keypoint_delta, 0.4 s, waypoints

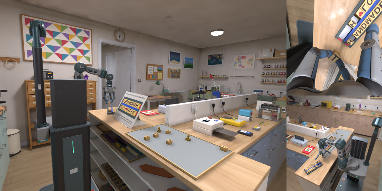R -352 267 1480, -1 100 0, 100 1 6, 21, tips 0 -20 157, 118 0 144, 0 20 157, -114 0 146. Base. Camera 417, 0 13 99, 100 -3 0

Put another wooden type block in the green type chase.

R495529532517500514483500486t500502499i500500499m500497499r500500500 B501500500
